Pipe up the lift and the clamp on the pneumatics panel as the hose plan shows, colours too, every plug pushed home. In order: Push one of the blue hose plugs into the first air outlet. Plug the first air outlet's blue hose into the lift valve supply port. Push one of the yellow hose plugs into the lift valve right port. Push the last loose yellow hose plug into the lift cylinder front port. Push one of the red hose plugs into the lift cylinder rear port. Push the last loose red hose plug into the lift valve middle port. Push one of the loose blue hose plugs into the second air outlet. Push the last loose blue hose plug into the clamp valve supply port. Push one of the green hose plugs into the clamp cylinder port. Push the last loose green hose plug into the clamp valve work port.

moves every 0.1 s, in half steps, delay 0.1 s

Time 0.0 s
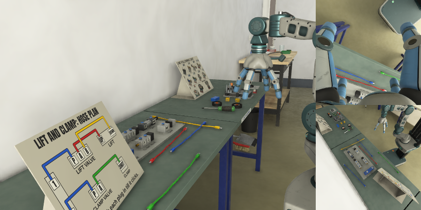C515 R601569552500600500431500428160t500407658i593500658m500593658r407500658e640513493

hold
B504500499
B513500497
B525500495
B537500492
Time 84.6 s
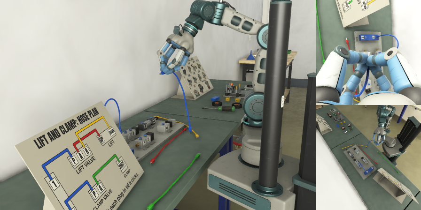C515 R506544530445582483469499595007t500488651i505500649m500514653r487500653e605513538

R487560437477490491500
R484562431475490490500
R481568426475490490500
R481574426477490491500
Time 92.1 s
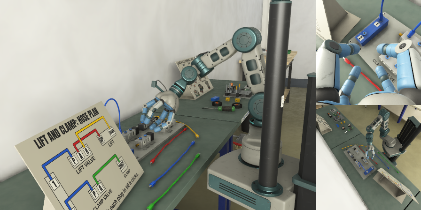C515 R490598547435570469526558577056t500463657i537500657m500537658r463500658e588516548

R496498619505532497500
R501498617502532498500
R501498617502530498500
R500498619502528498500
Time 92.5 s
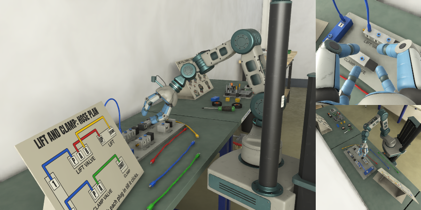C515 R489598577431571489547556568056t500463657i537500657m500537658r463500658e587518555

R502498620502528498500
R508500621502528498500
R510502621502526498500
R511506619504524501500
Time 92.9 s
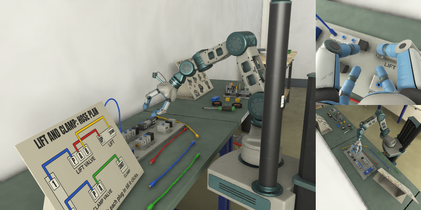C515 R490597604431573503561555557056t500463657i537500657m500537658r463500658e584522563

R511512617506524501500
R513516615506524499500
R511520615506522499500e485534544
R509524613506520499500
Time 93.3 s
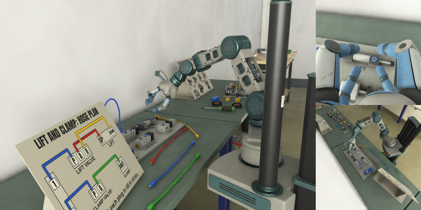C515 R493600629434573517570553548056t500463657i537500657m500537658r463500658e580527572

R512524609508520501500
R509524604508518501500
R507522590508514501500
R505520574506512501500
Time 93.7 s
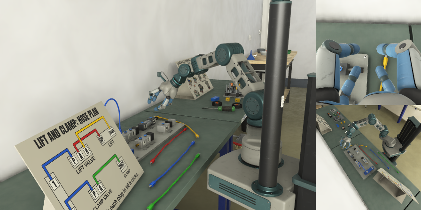C515 R495605653437572529576551540056t500463657i537500657m500537658r463500658e576536582

R504512551506510501500
R503508533504506501500
R502504516
hold
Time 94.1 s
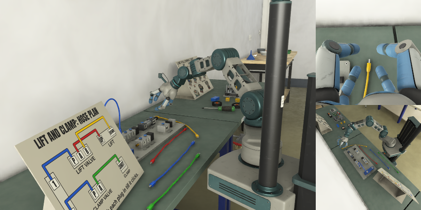C515 R496608663438571534578550537056t500463657i537500657m500537658r463500658e575539586

hold
hold
R500514500500504500500t500505500i495500500m500494500r505500500
R498528498500508500500
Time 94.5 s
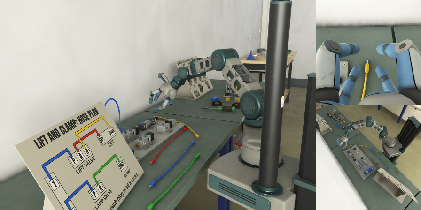C515 R496608663438571534578550537056t500463657i537500657m500537658r463500658e575539586

R497544495500512500500t500505500i495500500m500494500r505500500
R497554495500512500500t500505500i495500500m500494500r505500500
R498550498500508498500t500501500i499500500m500498500r501500500
R498536498500504498500t500507498i490500497m500489496r511500497
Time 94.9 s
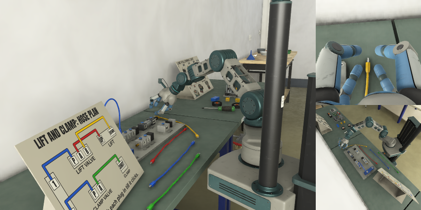C515 R495617663441571539581550531043t500469657i532500657m500531658r468500658e572540586

R499524496500502500500t500502500i497500500m500498500r503500500
R498514498t500506498i490500497m500490497r510500497
R500508500t500498501i502500501m500502501r498500501
Rt500504499i493500498m500493498r507500498
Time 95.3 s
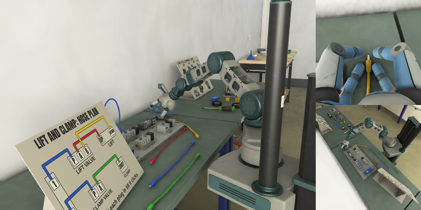C515 R495623663442571540581550530030t500474656i524500656m500523656r476500656e570542586

R500506500t500502502i499500502m500499502r501500502
R500510500t500510501i492500502m500493502r507500502
R500508500i499500502m500499502r501500502e502506500
Rt500505500i496500500m500497501r502500501e504506499
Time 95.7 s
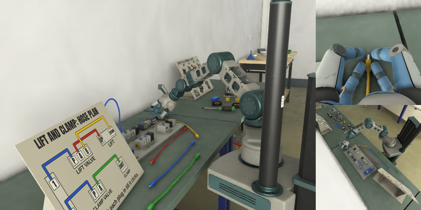C515 R495624663442571540581550530024t500477658i522500657m500520657r480500656e570543587

Rt500506497i491500496m500492496r508500497
Rt500512494i479500490m500480490r519500491
Rt500516491i475500486m500474485r525500486
Rr525500485
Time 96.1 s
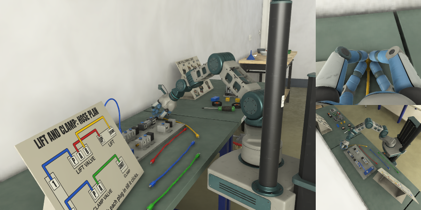C515 R495624663442571540581550530011t500487655i512500655m500517657r483500657e571543587

Rt500516489i476500482m500467477r533500477
Rt500516489i475500481m500466476r534500476
Rt500516489
Rm500466476
Rt500516490
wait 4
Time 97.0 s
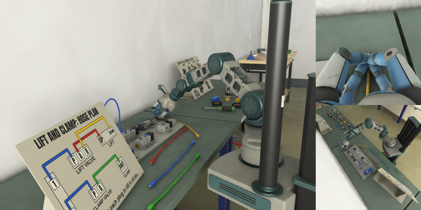C515 R495624663442571540581550530004t500490653i507500652m500513656r486500656e571543587

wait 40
R498502500
R498498500
R498486500
R500470500
R500462500
R500466500
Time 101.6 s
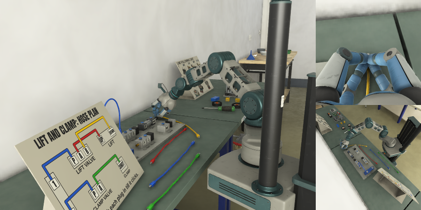C515 R495621663442571540581550530004t500490653i507500652m500513656r486500656e571542586

R498476500
hold
hold
hold
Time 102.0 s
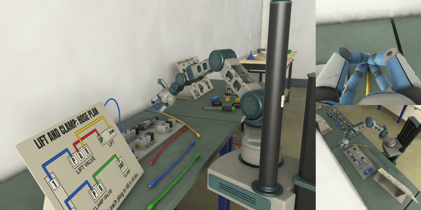C515 R495616663442571540581550530004t500490653i507500652m500513656r486500656e572540585

hold
hold
R500490500
R500478498502500498500
R499470492505496495500
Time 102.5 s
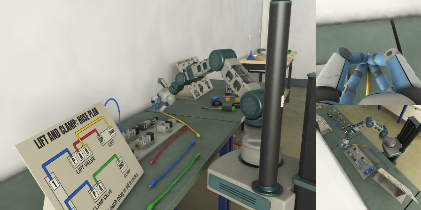C515 R495614663442571540582549530004t500490653i507500652m500513656r486500656e572538584

R496470485507490491500
R493470479512486486500
R492472473517482480500
R489478466522476473500
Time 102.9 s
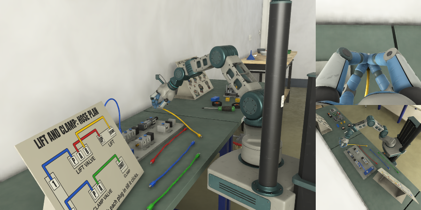C515 R494607658445573541582538542004t500490653i507500652m500513656r486500656e572534579

R488488462527472470500
R486494457527470468500
R484496457527470468500
R482496457529468468500
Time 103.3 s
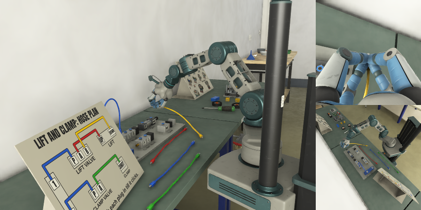C515 R491605650453576545576508565004t500490653i507500652m500513656r486500656e569529572

R480498459527468466500e482496469
R482494459527468466500e482496469
R482494457527468468500
R481492455527468468500
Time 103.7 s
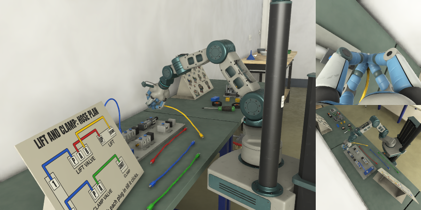C515 R488605640460576551555476580004t500490653i507500652m500513656r486500656e565528565

R482492457525468465500
R486494457525468465500
R488496460525468465500
R488498460524470463500
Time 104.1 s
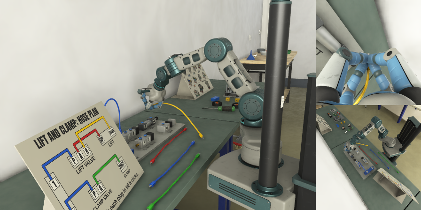C515 R485603632465575556530453583004t500490653i507500652m500513656r486500656e562526560

R492498460524472461500
R494500459524472461500
R496500457524472461500
R492502456522472461500
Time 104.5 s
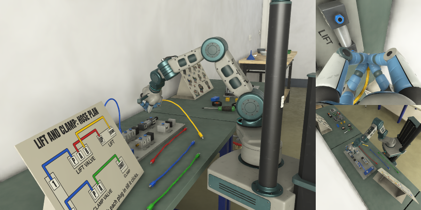C515 R484603623474573563491433574004t500490653i507500652m500513656r486500656e556524552

R487502452522470461500
R481500440522470463500
R472496427523468465500
R464494416521466465500
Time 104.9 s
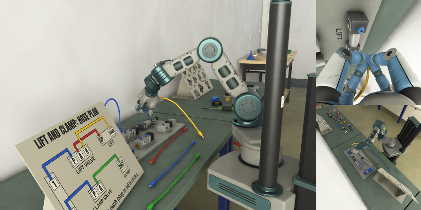C515 R481603612478569569461429558004t500490653i507500652m500513656r486500655e552524547

R457496407521466467500
R456498404519466468500
R457502407517468470500
R465508422514472474500
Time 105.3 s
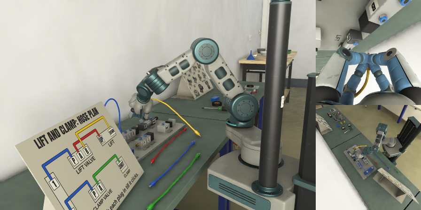C515 R472602593475564573432435533004t500490653i507500652m500513656r486500655e544524537

R473514437511478479500
R481518455508484487500e478514474
R486518470505490491500e486516484
R494516485
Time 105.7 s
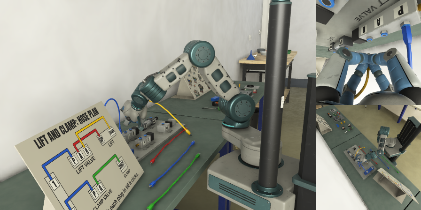C515 R466605580472562574419443517004t500490653i507500652m500513656r486500655e538526529

R499514496
hold
R500502500
hold
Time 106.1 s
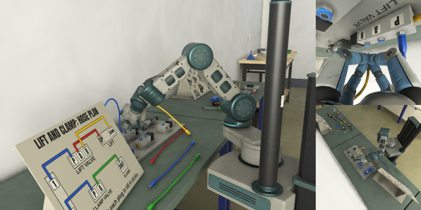C515 R466607579472562574419444516004t500490653i507500652m500513656r486500655e537528528

hold
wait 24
R502510500505500497500
R504520499509500493500
R502524498509500493500
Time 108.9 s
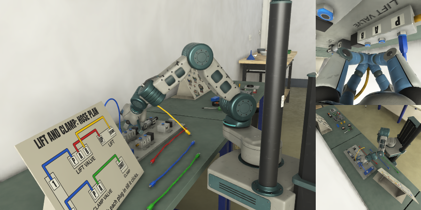C515 R466608579473561574418445515004t500490653i507500652m500513656r486500655e536529528

R502524500507498495500
R502520500
R500514500500500500500
R502508500
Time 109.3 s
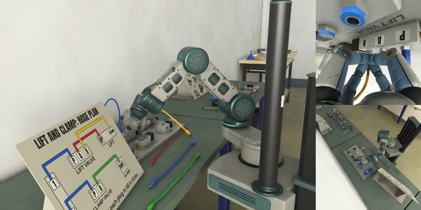C515 R467613579474558577416447512004t500490653i507500652m500514656r487500655e532532525

hold
hold
hold
hold
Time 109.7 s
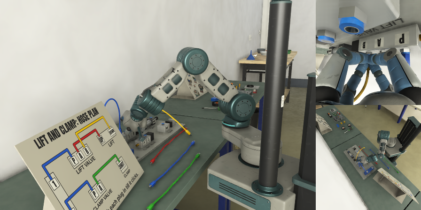C515 R467613579474558577416447512004t500490653i507500652m500514656r487500655e532532525

hold
R502500500487500494500
R502498500473500490500
R502498500470500487500
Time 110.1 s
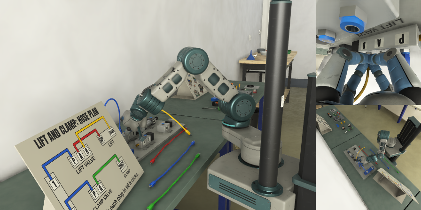C515 R467613579475561575416448514004t500490653i507500652m500514656r487500655e533531526

R500498500470500487500
R500498498468500487500
R500498498470500487500
R501500496479500491500
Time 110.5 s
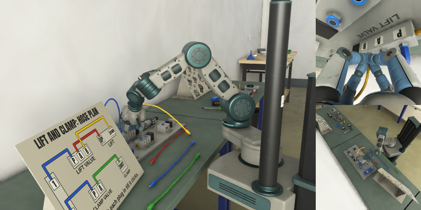C515 R467613579481578560412460525005t500490653i507500652m500514656r486500656e537527533

hold
R503504494
hold
hold
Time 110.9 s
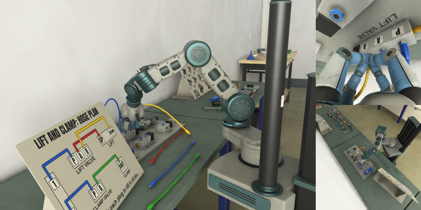C515 R467612579484583554411465528005t500490653i507500652m500514656r486500656e537527536

hold
R503510494
R503516496
R503522496
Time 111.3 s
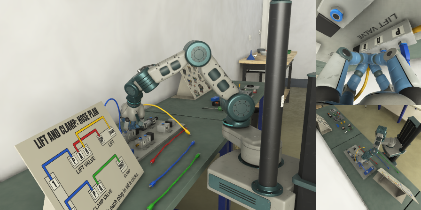C515 R467613579484583554411464528005t500490653i507500652m500514656r486500656e537527535

R503526496
R501526496
R501526496496498497500
R501526496
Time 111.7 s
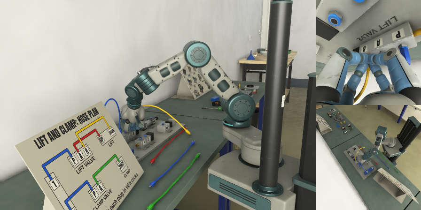C515 R467614579483582554411463528005t500490653i507500652m500514656r486500656e536527535

R502526498
hold
hold
hold
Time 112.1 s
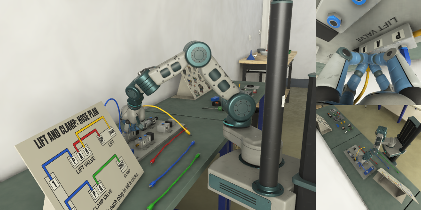C515 R467614579482582555411462527005t500490653i507500652m500514656r486500656e537527535

hold
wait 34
R502510498t500515490i476500482m500467476r531500477
R502498498t500508495i486500490m500477485r522500486
R502496498t500490501i508500501m500500496r499500497
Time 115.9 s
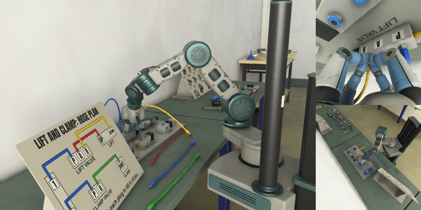C515 R467614579483582554411464527005t500490653i507500652m500514656r486500656e537527535

R503494496t500487504i515500505m500508501r492500501
R504488488t500480504i525500505m500520501r479500502
R507482479t500483503m500522502r476500503
R514478464m500515501r485500502
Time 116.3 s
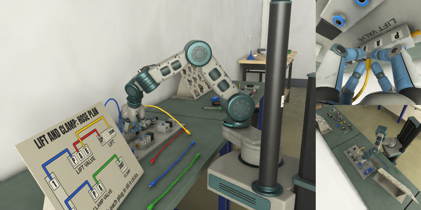C515 R467612577484583553410465527032t500474657i524500657m500526657r475500657e538526535

R519474456m500505500r496500500
R519476464494500497500t500495500i506500500m500503500r498500500
R521478479488496496500m500502500
R531474484481492493500
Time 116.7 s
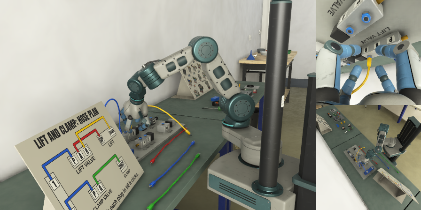C515 R472607569484586549410467528054t500464657i536500657m500537657r464500658e544522533

R543466480475490490500
R558466478472482488500
R570472478470472485500
R579482484472464486500
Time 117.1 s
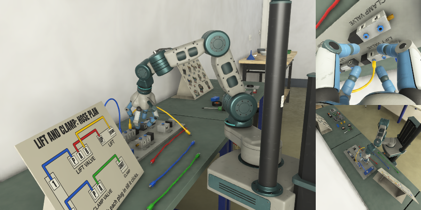C515 R484600564486594530404480520056t500463657i537500657m500538657r463500658e559516538

R581494488478460485500
R581500496484452485500
R582498504490448486500
R582490516494446489500
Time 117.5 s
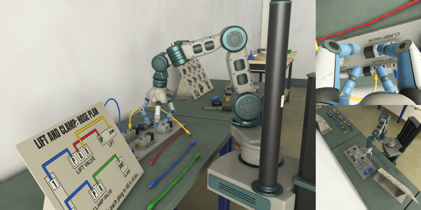C515 R501599562489598515401490488056t500463657i537500657m500538657r463500658e576514541

R581484526495446491500
R579482540497448493500
R577486552497450493500
R572498561495454493500
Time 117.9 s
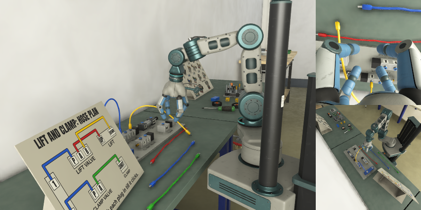C515 R518596570489599508413494450056t500463657i537500657m500538657r463500658e591513542

R567512565495460493500
R558520561495466493500
R547522553495474495500
R534520542495482495500
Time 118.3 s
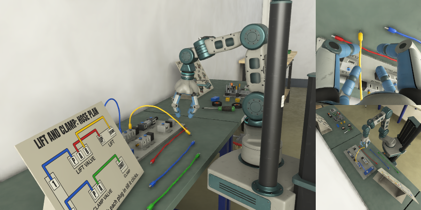C515 R530599582492600502428495431056t500463657i537500657m500538657r463500658e594513543

R522514528496488497500
R510506514
R503502505
hold
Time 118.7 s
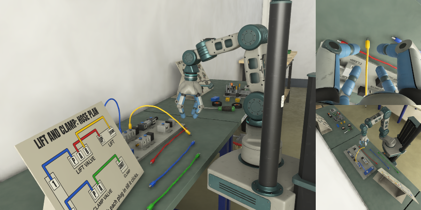C515 R534601587493600499433495426056t500463657i537500657m500538657r463500658e593513546

hold
R498516500t500505500i495500500m500495500r506500500
R496538499
R496562499500500498500m500495500
R496574499t500504500i495500500m500495500r504500500e476514523
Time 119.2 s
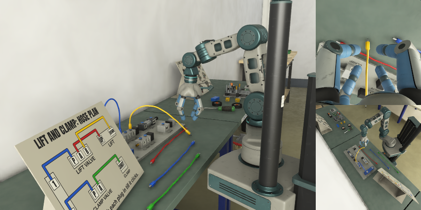C515 R534605587493600499433495426049t500466657i534500657m500535657r466500658e592514547

R494570499t500503499i495500499m500495499r505500498
R496556501t500509497i486500495m500486495r515500494
R496538501t500502500i496500499m500496499r505500499
R498522500t500506498i490500496m500490496r510500496
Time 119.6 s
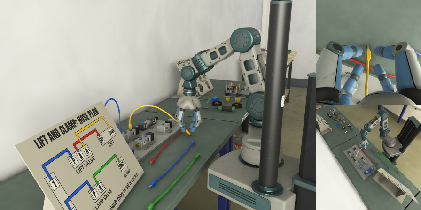C515 R532621587494600499433495426033t500473656i525500655m500525655r476500655e585517552

R502510500t500497502i506500503m500506503r493500503
hold
R500500500t500496502m500507503
Rt500504500i497500501m500497501r503500501
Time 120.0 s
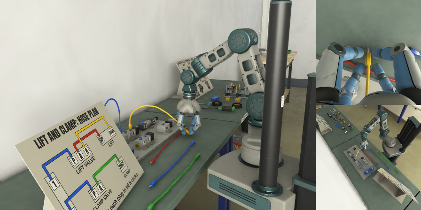C515 R533623587494600499433495426036t500472657i527500657m500527657r473500657e585517553

Rt500512500i489500500m500489500r511500500
Ri488500500m500488500r511500500
Rt500512500i488500500m500488500r511500500
Rt500503499i495500498m500495498r505500498
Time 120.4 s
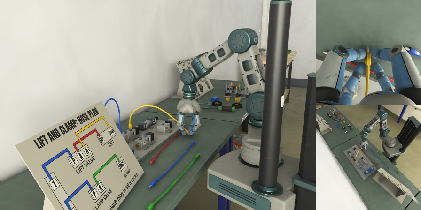C515 R533623587494600499433495426018t500482657i519500658m500519657r482500657e585517553

Rt500510494i484500491m500484491r516500491
Rt500518488i472500481m500472481r527500482
Rt500522485i467500476m500467476r532500477
Rt500521487
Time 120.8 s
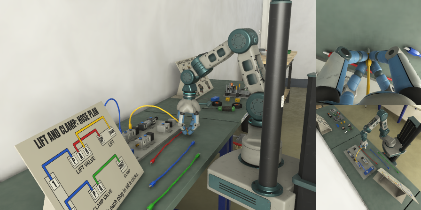C515 R533622587494600499433495426009t500486655i514500656m500514656r486500655e585517552

hold
Rr530500479
Rt500519488
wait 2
R498492500
R495484503500502500500
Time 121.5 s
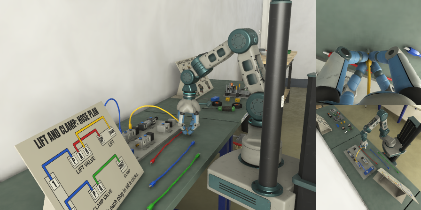C515 R533622587494600499433495426009t500486655i514500656m500514656r487500655e585517553

R486476510500502502500
R475468518501502506500
R462460535500500512500
R450454549499498518500
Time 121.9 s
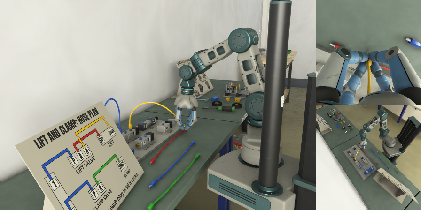C515 R527615591489599500432492427009t500486655i514500656m500514656r487500655e585517553

R438456562501498522500
R427460570500498526500
R422462577500500530500
R419466581499500532500
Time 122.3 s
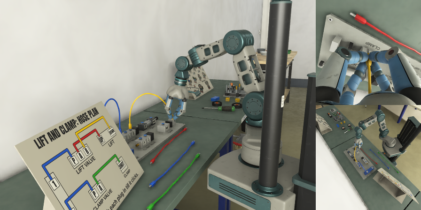C515 R511606606471596499436480426008t500487655i514500656m500514656r487500655e580520561

R421472579500502530500
R426480574498502528500
R434492565498502526500
R448502553499500522500
